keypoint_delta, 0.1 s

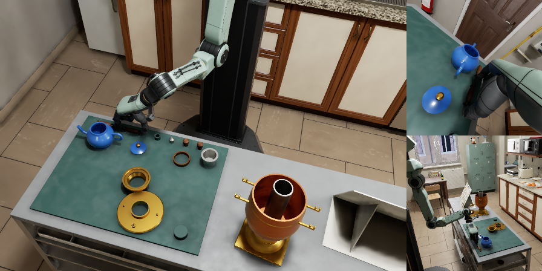R -223 1059 902, -1 100 0, -97 -1 26, 51, tips 19 7 149, 19 104 150, 8 52 89, -13 48 80. Base. Camera 1093, 3 77 64, 100 -4 0

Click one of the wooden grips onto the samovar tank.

R500503499496499501505499499t501503500i500497500m500500501r500500499 B500500500
